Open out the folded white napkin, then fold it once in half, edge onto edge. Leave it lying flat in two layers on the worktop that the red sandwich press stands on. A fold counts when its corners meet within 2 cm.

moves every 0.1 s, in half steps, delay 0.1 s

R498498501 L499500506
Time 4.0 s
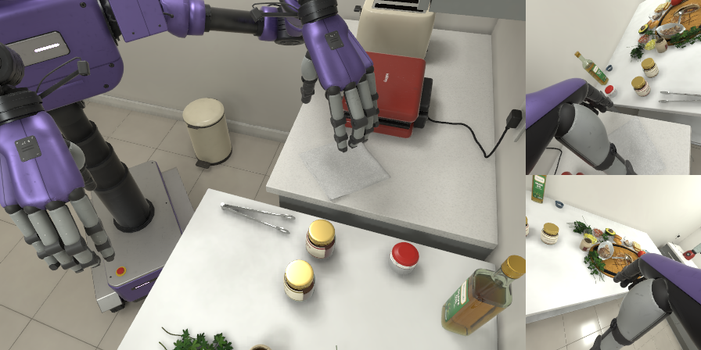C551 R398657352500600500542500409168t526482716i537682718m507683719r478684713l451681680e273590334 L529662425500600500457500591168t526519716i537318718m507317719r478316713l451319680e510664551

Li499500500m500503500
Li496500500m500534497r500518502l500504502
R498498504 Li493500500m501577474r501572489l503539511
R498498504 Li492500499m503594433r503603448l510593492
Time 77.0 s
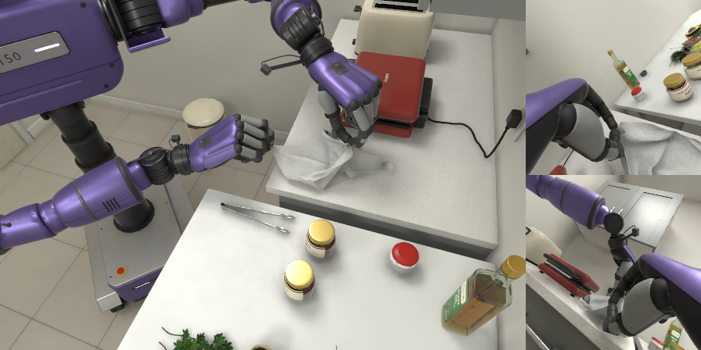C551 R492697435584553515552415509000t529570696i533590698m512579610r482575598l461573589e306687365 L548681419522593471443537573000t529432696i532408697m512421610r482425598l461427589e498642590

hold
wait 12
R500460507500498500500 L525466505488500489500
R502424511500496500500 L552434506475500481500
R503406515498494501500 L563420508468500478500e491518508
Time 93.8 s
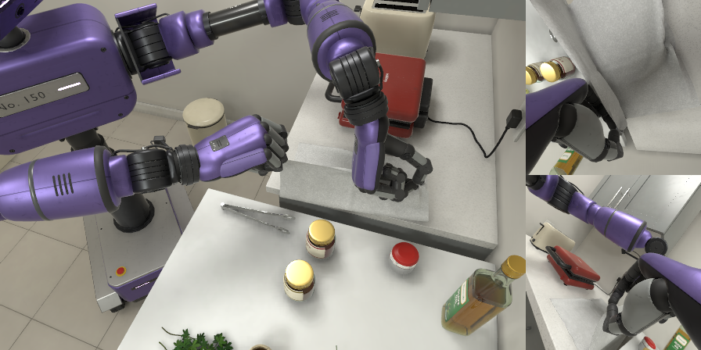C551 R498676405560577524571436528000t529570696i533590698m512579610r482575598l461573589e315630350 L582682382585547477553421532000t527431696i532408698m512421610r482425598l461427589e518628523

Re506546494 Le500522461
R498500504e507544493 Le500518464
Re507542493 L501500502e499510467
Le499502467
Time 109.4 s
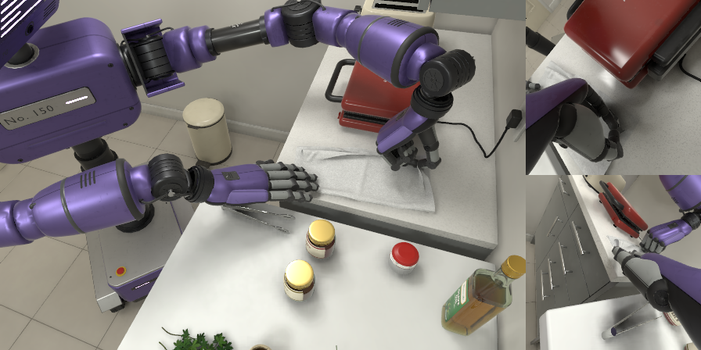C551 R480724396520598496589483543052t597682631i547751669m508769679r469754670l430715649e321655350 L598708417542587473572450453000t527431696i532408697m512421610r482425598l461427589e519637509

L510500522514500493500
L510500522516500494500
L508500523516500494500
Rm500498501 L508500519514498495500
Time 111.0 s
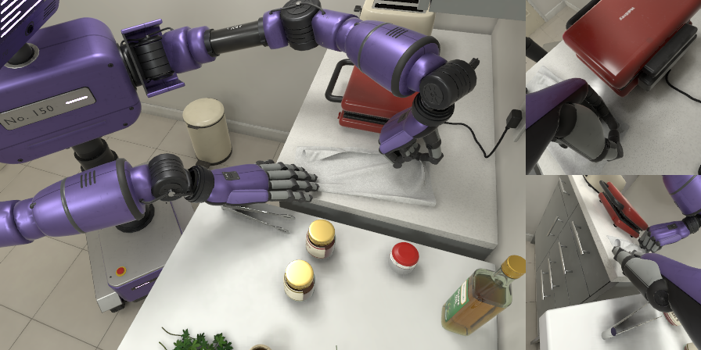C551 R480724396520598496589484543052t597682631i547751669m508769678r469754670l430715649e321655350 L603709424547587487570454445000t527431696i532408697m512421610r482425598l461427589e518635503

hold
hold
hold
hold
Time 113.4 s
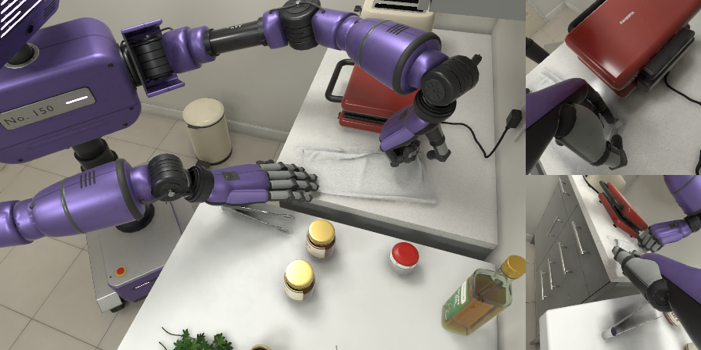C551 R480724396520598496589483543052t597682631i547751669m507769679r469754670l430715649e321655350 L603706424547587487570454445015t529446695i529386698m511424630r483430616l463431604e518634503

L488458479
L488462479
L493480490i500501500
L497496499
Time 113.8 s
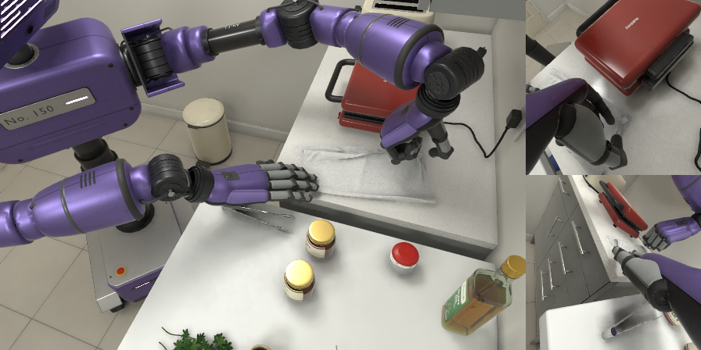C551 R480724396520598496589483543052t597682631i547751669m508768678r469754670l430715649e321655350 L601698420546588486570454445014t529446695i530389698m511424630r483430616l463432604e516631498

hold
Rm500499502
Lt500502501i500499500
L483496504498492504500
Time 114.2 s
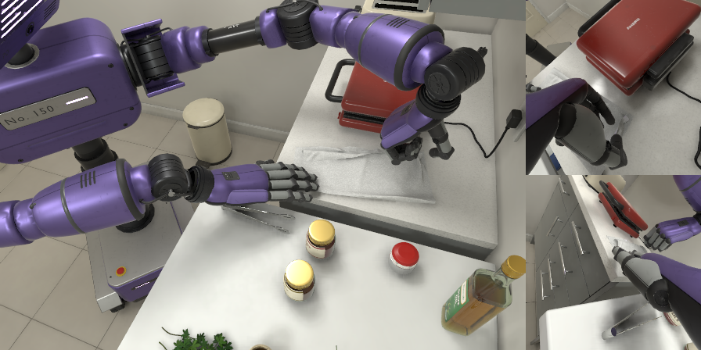C551 R480724396520598496589483543052t597682631i547751669m508768678r469754670l430715649e321655350 L601698420547587487570454445013t529446695i530389698m511424630r483430616l463432604e516631497

L463494506497478509500
L448492506496470515500
L445490504494470516500
Rm499499501 L446492505493470519500e495504467
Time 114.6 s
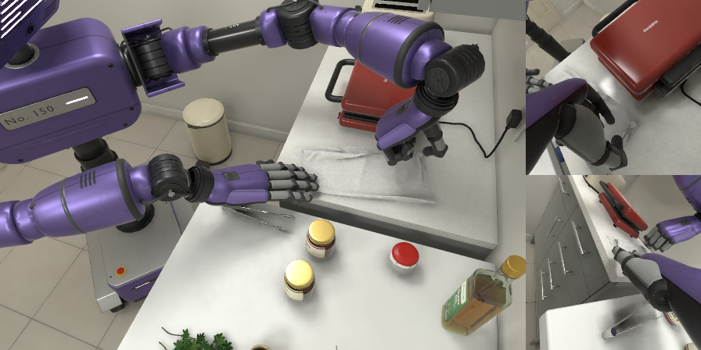C551 R480724396520598496589483543052t597682631i547751669m508768679r469754670l430715649e321655350 L594697420544589491579457456016t529448696i530388698m511424630r483430616l463432604e516631498

L447494507493468519500
L448492509492468520500
Rm500499501 L446492510492470520500
L447494511493468519500
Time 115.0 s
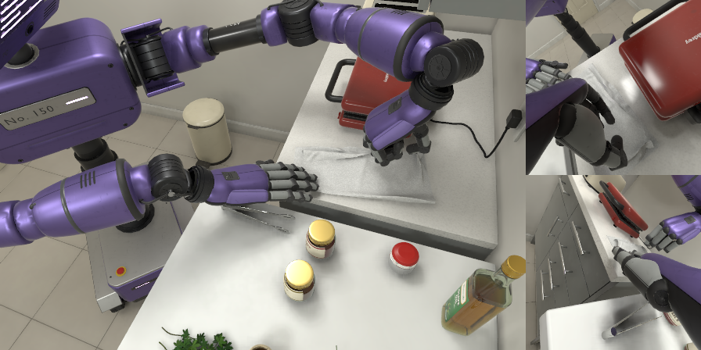C551 R480724396520598496589483543052t597682631i547751669m507768678r469754670l430715649e321655350 L581696422534594497592466481016t529448696i530388698m511424630r483430616l463432604e517633505

L446494512494468516500
L445494515495468513500
L445494518495466513500e504512524
L446494520495466513500e501512531
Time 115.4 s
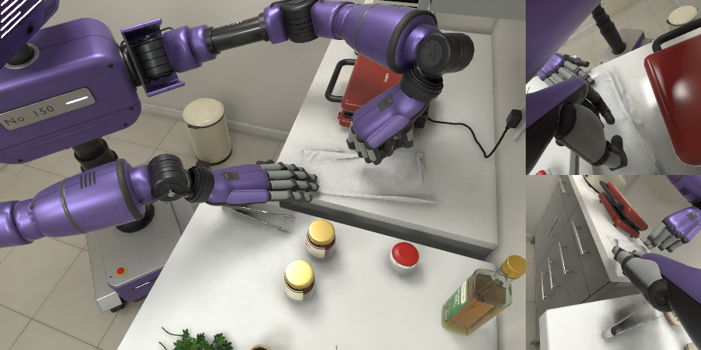C551 R480724396520598496589484543052t597682631i547751669m507769678r469754670l430715649e321655350 L570695424528596501596472503016t529448696i530388698m511424630r483430616l463432604e518635514

L446494520493466514500e505516528
Rm501499501 L447496521494466516500
L449496520494466516500
Rm501499502 L446496520495466513500
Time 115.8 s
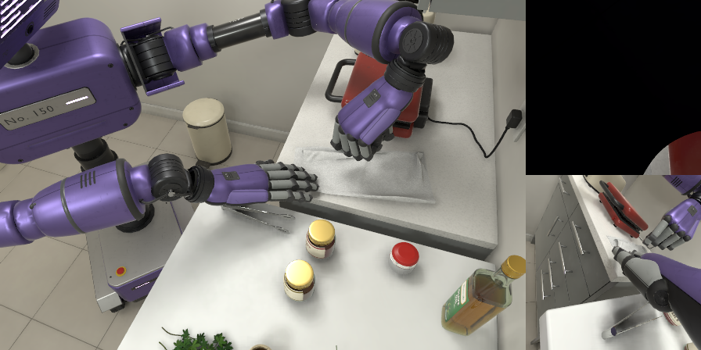C551 R480724396520598496589484543052t597682631i547751669m507768678r469754670l430715649e321655350 L559695428521598505593478529016t529448696i530388698m511424630r483430616l463432604e519640528

L446494520495466513500
L446496520495466513500
L446500520493466514500
L446504520493466512500
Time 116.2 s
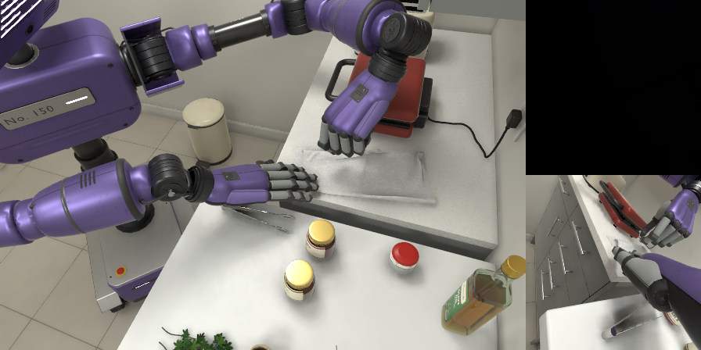C551 R480724396520598496589484543052t597682631i547751669m508769678r469754670l430715649e321655350 L547694431514599507583484553016t529448696i530388698m511424630r483430616l463432604e518647542

Rm500498501 L446506520492466510500
L445506518492466510500
L445506518491466508500
L445508518493466507500
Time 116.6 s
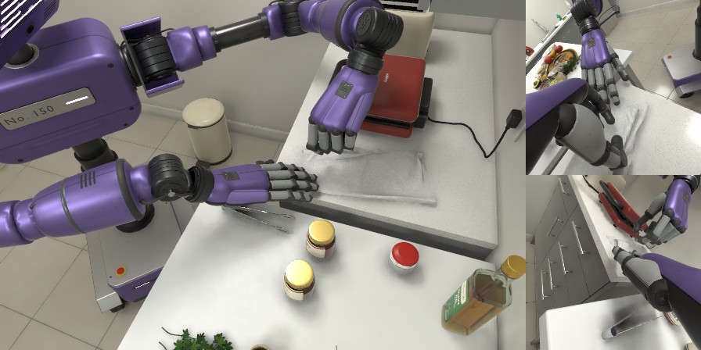C551 R480724396520598496589484543052t597682631i547751669m508768678r469754670l430715649e321655350 L535696435508599507566490574016t529448696i530388698m511424630r483430616l463432604e515658557

L445510518493468507500
L444510516493468507500
L444510516491466508500e480546535
Rm500498502 L444510516493466507500
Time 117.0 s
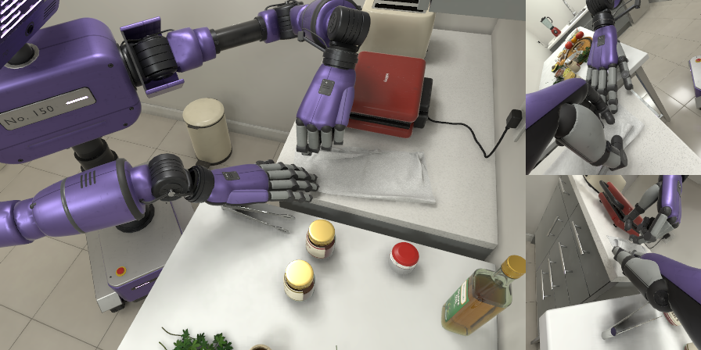C551 R480724396520598496589484543052t597682631i547751669m508768678r469754670l430715649e321655350 L524698438504600504544494590016t529448696i530388698m511424630r483430616l463432604e510669569

L445510518492468506500
Rm500498503 L458508514493478504500
L478502507
hold
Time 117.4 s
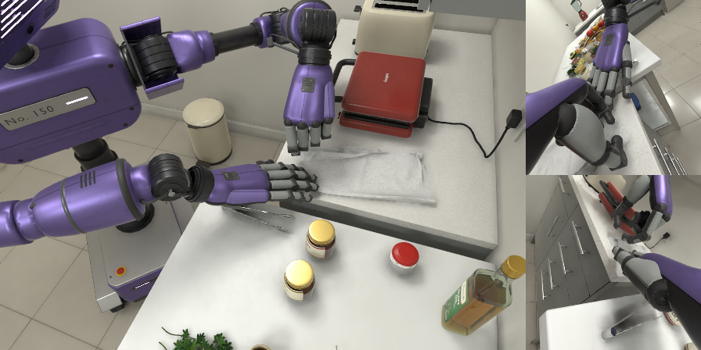C551 R480724396520598496589484543052t597682631i547751669m507768678r469754670l430715649e321655350 L513701441502600500521500598016t529448696i530388698m511424630r483430616l463432604e503681579

Rm501499502
hold
Rm500499502 L501512509499508503500
Rm500499501 L505536518495518503500
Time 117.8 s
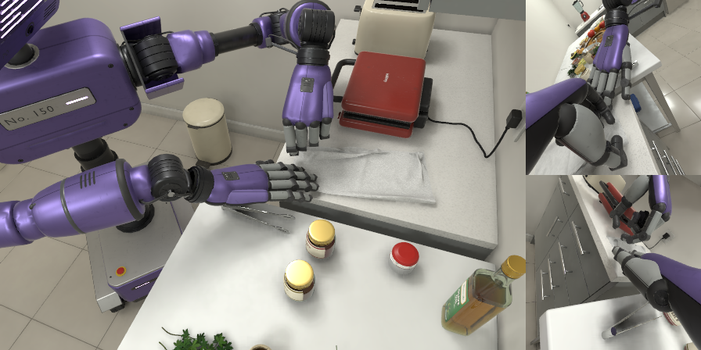C551 R480724396520598496589483543052t597682631i547751669m508768679r469754670l430715649e321655350 L512701441501600500521500598016t529448696i530388698m511424630r483430616l463432604e503681579

L507546517494518502500e497510502
L505536511e501508497
L501522504
L497516502
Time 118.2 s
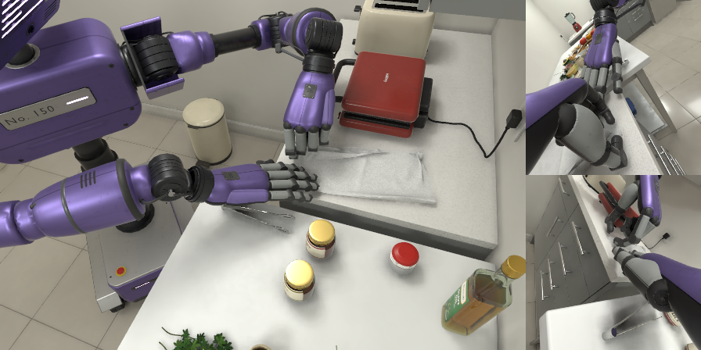C551 R480724396520598496589483543052t597682631i547751669m508769678r469754670l430715649e321655350 L513710443499600497531504595016t529448696i530388698m511424630r483430616l463432604e500686582

L497514502
hold
L499504503t500501500
hold
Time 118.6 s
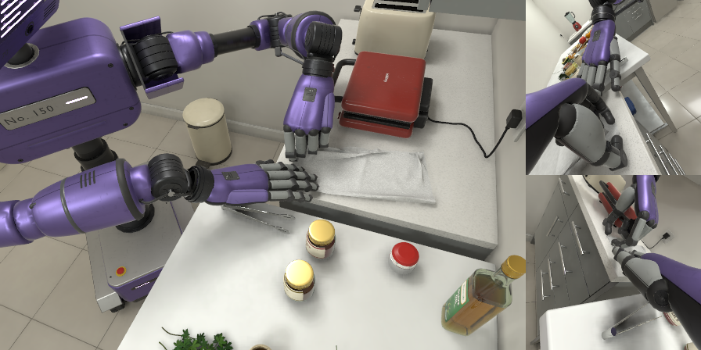C551 R480724396520598496589483543052t597682631i547751669m508768679r469754670l430715649e321655350 L513711443499600497531503595016t529448696i530388698m511424630r483430616l463432604e500686583

Rm500498501 Lt500499500
Lt500495500i500504500
L499502503504500499500
L498502501
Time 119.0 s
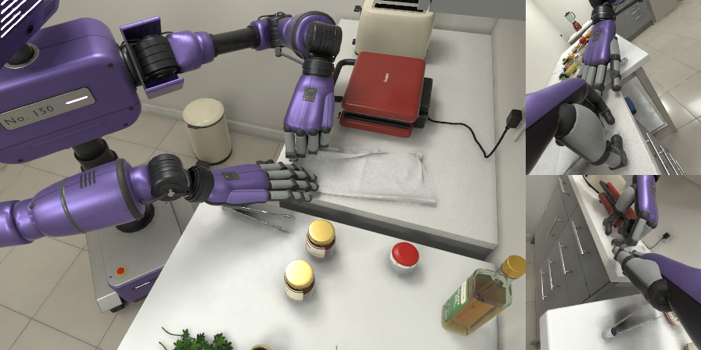C551 R480724396520598496589483543052t597682631i547751669m507768678r469754670l430715649e321655350 L513711443499600497531503595012t529445696i530390697m511424630r483430616l463432604e500686583

Rm501499501 L496502498t500498500i500504501
L496502498
Lt500498500i500503501
Rm500500501 L497502499t500498500i500504501
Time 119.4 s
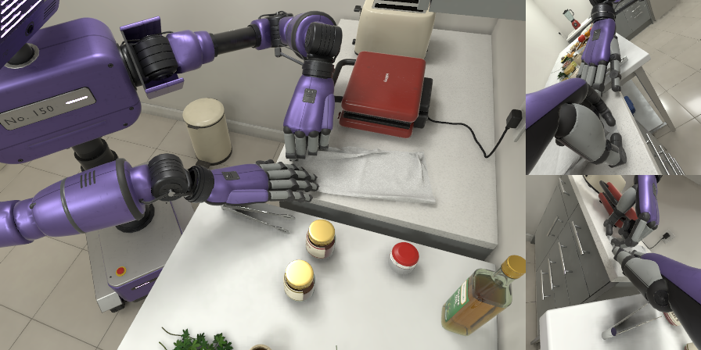C551 R480724396520598496589484543052t597682631i547751669m508768678r469754670l430715649e321655350 L513711442499600498531502595007t529442696i530394697m511424630r483430616l463432604e501685582

L496502498t500497500
L496502498t500497500i500504501
L496502498t500497500i500504501
Rm500499502 L497502499t500497500i500504501
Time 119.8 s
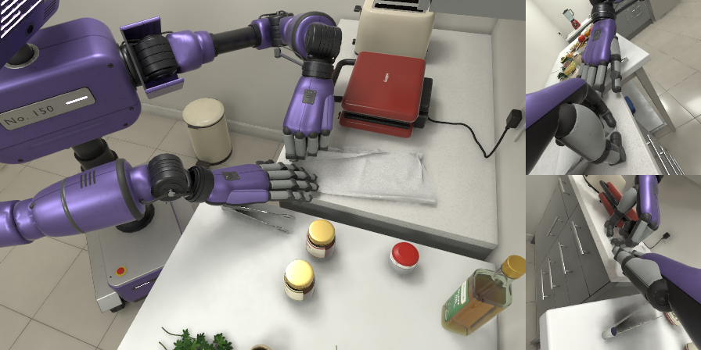C551 R480724396520598496589484543052t597682631i547751669m508769678r469754670l430715649e321655350 L513711441499600499531502595002t529439696i531398697m511424630r483430616l463432604e502684581

L497504499t500497500i500504501
L496504498t500496500i500504500
Lt500496500i500504501
Rm500498501 L497504499t500496500i500504501
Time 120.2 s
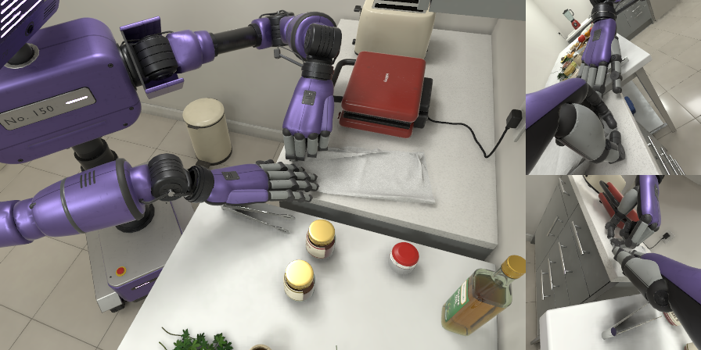C551 R480724396520598496589483543052t597682631i547751669m508769679r469754670l430715649e321655350 L512711440499600499531502595000t529435696i531403697m511424629r483430616l463432604e502684581

L496502498t500496500i500504501
L496504498t500496500i500504501
L496504498t500495499i500504500
Rm499499501 Lt500498499i500501500
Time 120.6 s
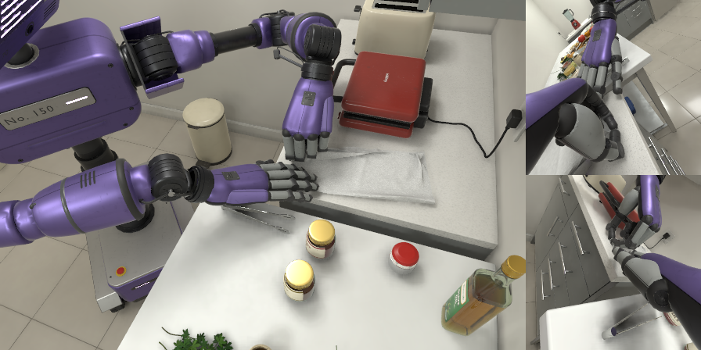C551 R480724396520598496589484543052t597682631i547751669m508768678r469754670l430715649e321655350 L512711439499600499531501595000t529433696i532407698m511424629r483430616l463432604e502683580

Lt501495497i501504498m500500497r500500497l500500498
Lt501492496i501506497m500501494r500500495l501499495
Lt501491497i501507497r500500495
Rm500499502 Lm500500494r500500495l502499496
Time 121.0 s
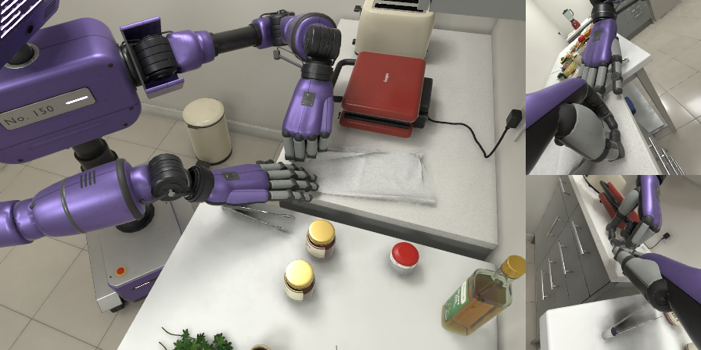C551 R480724396520598496589484543052t597682631i547751669m507768678r469754670l430715649e321655350 L512711439499600499531502595000t529432696i532408697m511424625r483430612l463431601e503683580

L497496502m500500494r500500495l501499496
L498488501m500500494r500499495l501499496
L497478499m500500495r500499495l500499496
L498468497m500500495r500499495l500499496
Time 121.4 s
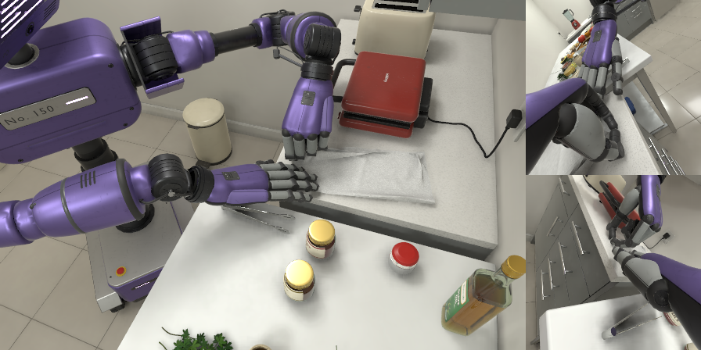C551 R480724396520598496589483543052t597682631i547751669m507768678r469754670l430715649e321655350 L512709439499600499531502595000t529432696i532407698m512424617r483429606l463429595e503682580

L498464494m500500495r499499495l500499496
L498464494m500499495r499499495l500499496
L499474496r499498497l500499497
L499486498m499498498r500498498l500498498
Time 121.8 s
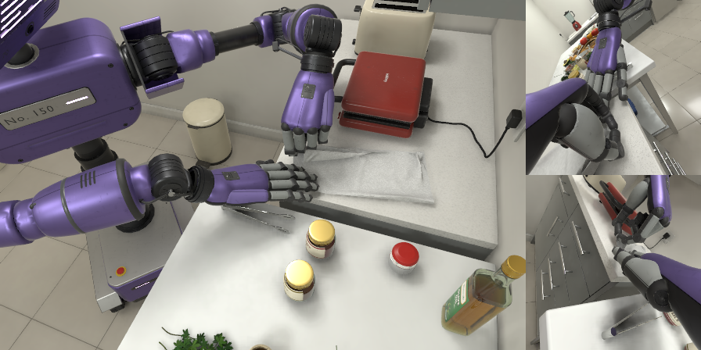C551 R480724396520598496589484543052t597682631i547751669m507768678r469754670l430715649e321655350 L512703438500600499531502595000t529432696i532407698m512424612r483429600l462428591e505679578

Lm499498498r500497498l500499499
hold
Lr499498499
hold
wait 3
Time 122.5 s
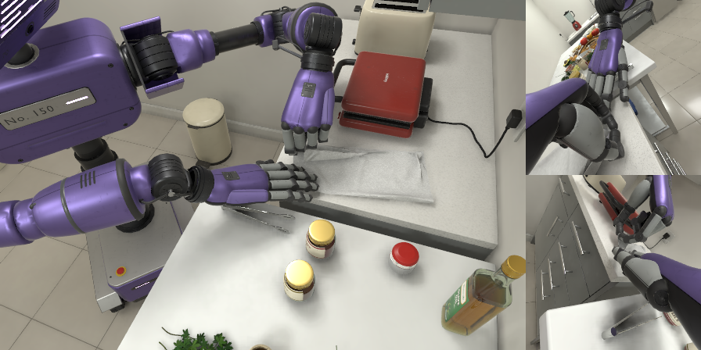C551 R480724396520598496589483543052t597682631i547751669m507768679r469754670l430715649e321655350 L512702437499600499531501595000t529432696i532407698m511421609r482425598l461427589e505678577

Rm500498501
hold
L498496501
L498488497
Rm500499501 L497478492
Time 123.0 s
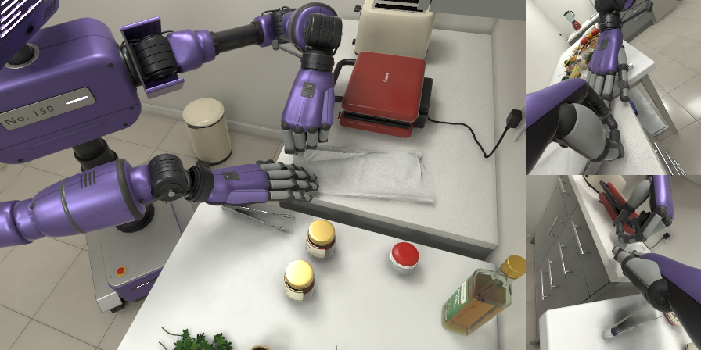C551 R480724396520598496589483543051t597682631i547751669m507768678r469754670l430715649e321655350 L512702437499600499531501595000t529432696i532407698m511421609r482425598l461427589e505678577

L499472491
L497474492
Rm501500501 L498484497
hold
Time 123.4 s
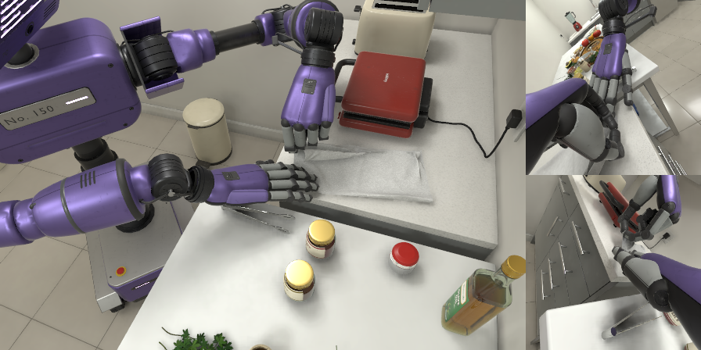C551 R480724396520598496589484543052t597682631i547751669m507768678r469754670l430715649e321655350 L512697435499600499531501595000t529432696i532407698m511421609r482425598l461427589e507675574

hold
Rm500499502 L498498501
hold
hold
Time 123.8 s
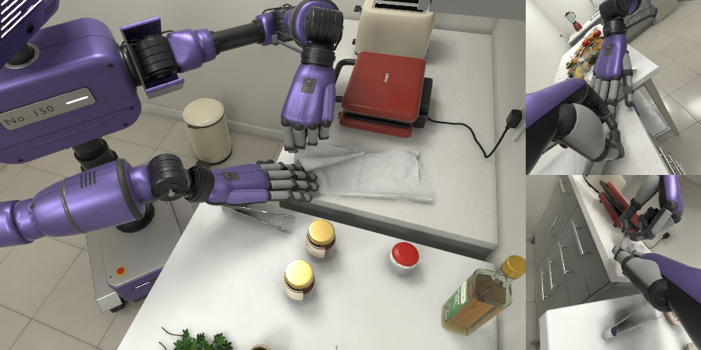C551 R480724396520598496589484543052t597682631i547751669m508769678r469754670l430715649e321655350 L512697435499600499531501595000t529432696i532407698m511421609r482425598l461427589e507675574

hold
hold
L498498501
Rm499498501
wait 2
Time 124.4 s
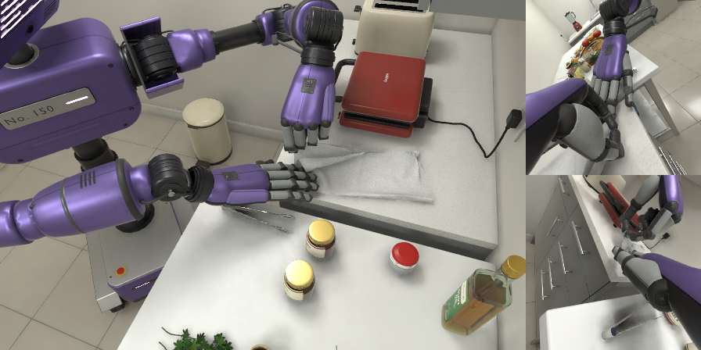C551 R480724396520598496589483543052t597682631i547751669m508768678r469754670l430715649e321655350 L512697435499600499531501595000t529432696i532407698m511421609r482425598l461427589e507675574

hold
L499508510
L499518520e501508497
Rm500499502 L500524524
L498520523
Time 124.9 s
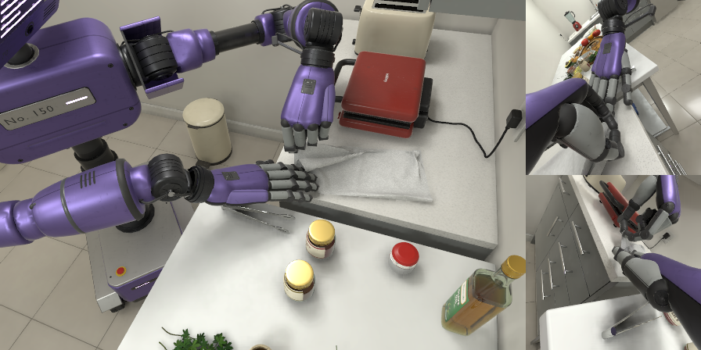C551 R480724396520598496589484543052t597682631i547751669m507768678r469754670l430715649e321655350 L512699436500600499531501595000t529432696i532407698m511421609r482425598l461427589e506677575

Rm500499502 L497510514
L499502506
hold
hold
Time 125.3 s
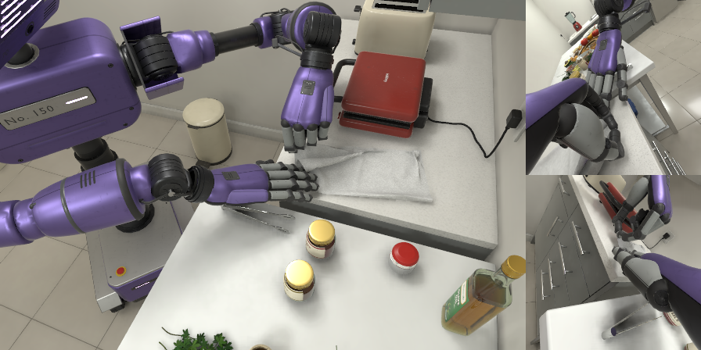C551 R480724396520598496589483543052t597682631i547751669m507768679r469754670l430715649e321655350 L512702439500600498531502595000t529432696i532407698m511421609r482425598l461427589e504680578

hold
Li501506497m500500501
Lt500499498i500499498m500501503r500501503l501501503
Rm501499501 Lt500509499i498488500m500501507r500503512l502504509
Lt500516501i498482500m500501517r500503515l501503509
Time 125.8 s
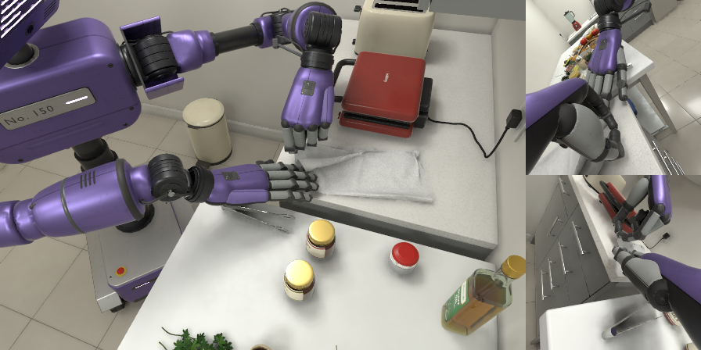C551 R480724396520598496589483543052t597682631i547751669m507768679r469754670l430715649e321655350 L512702439499600499531501595000t529432696i532407698m511422610r482426599l461427590e504680578

Lt500516501i498483501m500501511r500502512
Lt500509500m500500505r500502505l500500503
Rm500499501 Lm500500504r500501503l501500503
Lm500501506l501500503
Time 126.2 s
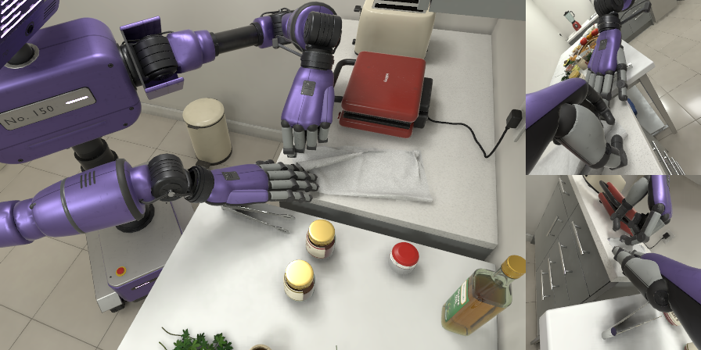C551 R480724396520598496589483543052t597682631i547751669m508769678r469754670l430715649e321655350 L512702439499600499531501595016t529448696i530388698m511423624r483429614l462430599e504680578

Ll501500503
Li500501500m500500503
Ll500501502
hold
Ll501501501
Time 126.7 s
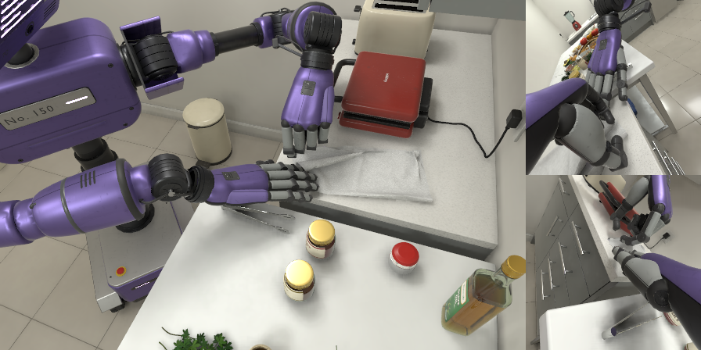C551 R480724396520598496589484543052t597682631i547751669m508769678r469754670l430715649e321655350 L512702439500600499531501595017t529449695i530387698m511424630r483430616l462431604e504680578

L499494503
L499492503
Rm500498502 L498490501
L497490502
L493484504
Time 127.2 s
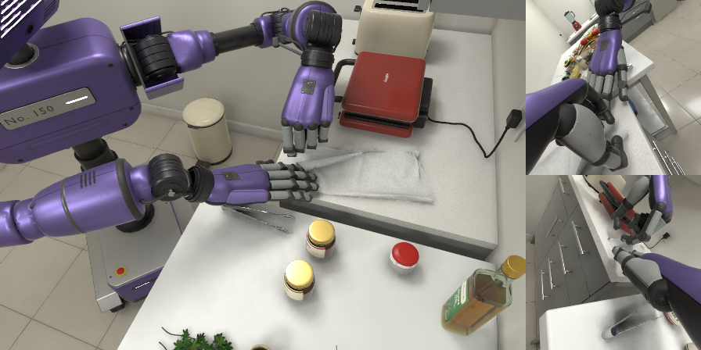C551 R480724396520598496589484543052t597682631i547751669m508768678r469754670l430715649e321655350 L512701439500600499531501595017t529449695i530387698m511424630r483430616l463432604e505680577

L487480506
L483476507
L481478508
L487486506
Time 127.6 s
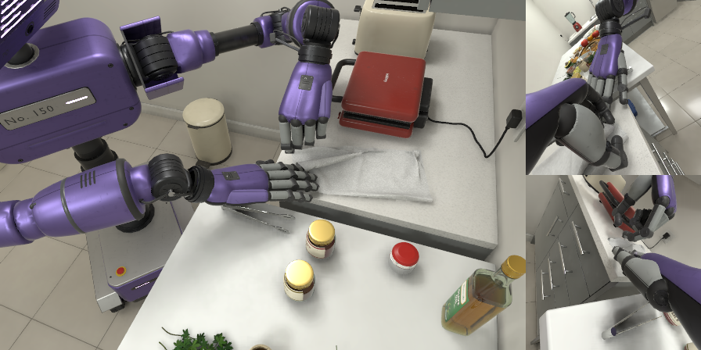C551 R480724396520598496589483543052t597682631i547751669m508768678r469754670l430715649e321655350 L510698440500600498531502595017t529449695i530387698m511424630r483430616l463432604e505679577

hold
Rm500499501 L498498501
hold
L499498503500498500500t500495500i500505500
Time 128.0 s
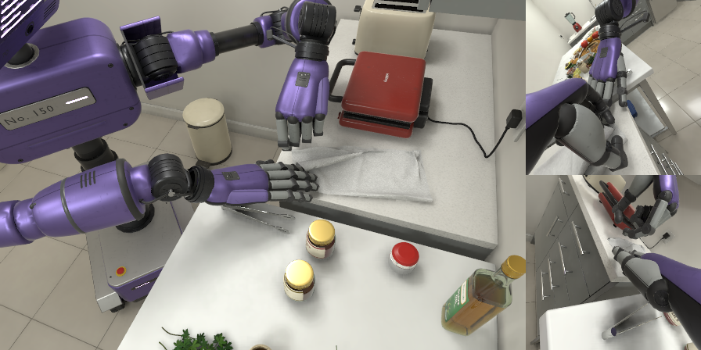C551 R480724396520598496589483543052t597682631i547751669m508768678r469754670l430715649e321655350 L508696441500600499531501595017t529449695i530387698m511424630r483430616l463432604e505679577

L503500501500484500500
L509502499500470500500i500505500
L511502498500464500500t500498500i501505500e502498496
L509502499500464500500t500498500i501505500e504496492
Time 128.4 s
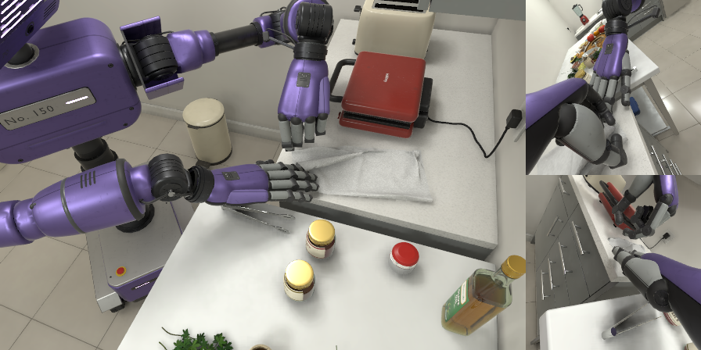C551 R480724396520598496589484543052t597682631i547751669m508768678r469754670l430715649e321655350 L509697440500600499520501598010t529444695i530391698m511424630r483430616l463432604e504680578

L509500499500466500500t500498500i501505500e506492494
L509502499500466500500t500497500i500505500e506486494
Rm500499502 L511500498499466498500t500497500i500505500e508484487
L509502499502466499500t500497500i500505500
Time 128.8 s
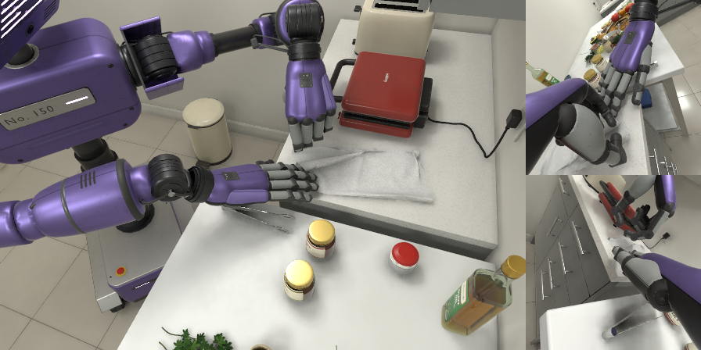C551 R480725396520598496589483543052t597682631i547751669m508768678r469754670l430715649e321655350 L512697439498600500492500600005t529442696i531397698m511424630r483430616l463432604e503682580

L508502497502466499500t500497500i501506500
L509502496501466497500t500496500i501506499
L509500499501466497500t500496500i501506499
L509502499502466499500t500496500i500505500
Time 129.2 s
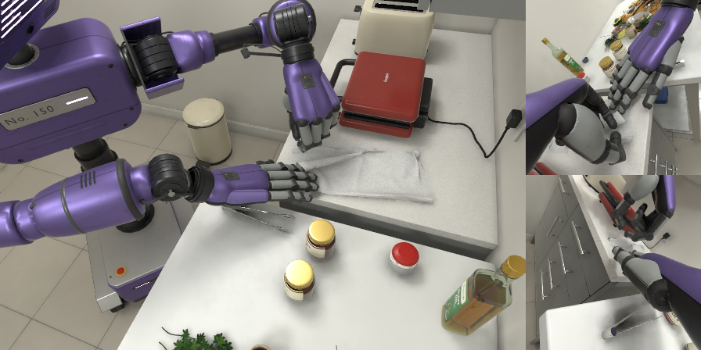C551 R480724396520598496589484543052t597682631i547751669m507769678r469754670l430715649e321655350 L514698439498600500465499594000t529438696i532403699m511424630r483430616l463432604e503681580

L511502498502466499500t500496500
L511502498502466499500t500496500i500502500
Rm501498502 L508502497502466499500t500496500
L508502497502466499500t500495500m499500500
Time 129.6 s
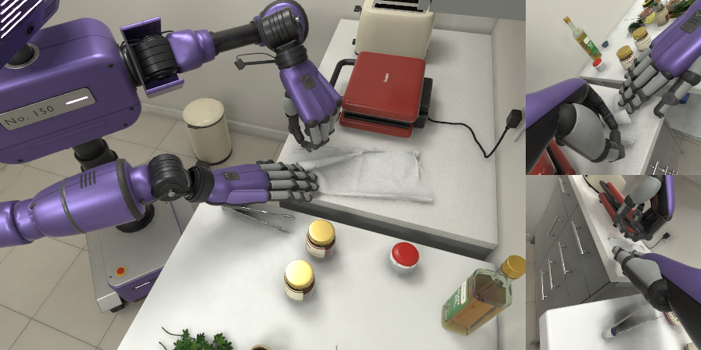C551 R480724396520598496589483543052t597682631i547751669m507769678r469754670l430715649e321655350 L517699438498600500441499581000t529433696i532407699m511424630r483430616l463432604e504678578

L511502498504466499500t500500499
L511502498504466499500t500498498i501504498m499500498r500499498l500500499
L509502496504466499500t500498499i501503499m499500495r500500495l500499496
L508504497504466499500t500497499i501504498m499501494r500500495l501499496
